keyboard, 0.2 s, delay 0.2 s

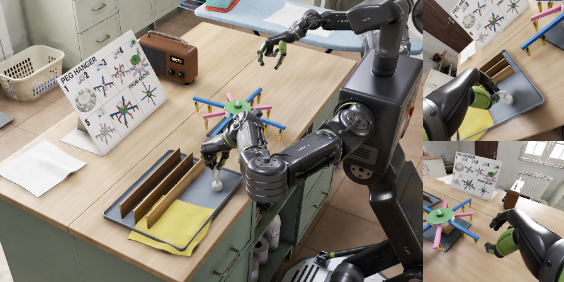R 217 990 1801, -26 86 -43, -93 -9 36, 38, tips 15 20 124, 24 73 125, 7 74 125, -9 40 66, -21 39 60. L 16 1053 1284, 0 100 0, 87 0 -49, 1, tips 15 -38 124, 23 -54 126, 6 -55 125, -10 -42 57, -21 -41 52. Base. Camera 1162, 0 60 80, 100 0 0

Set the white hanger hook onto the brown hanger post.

L> r1 x1
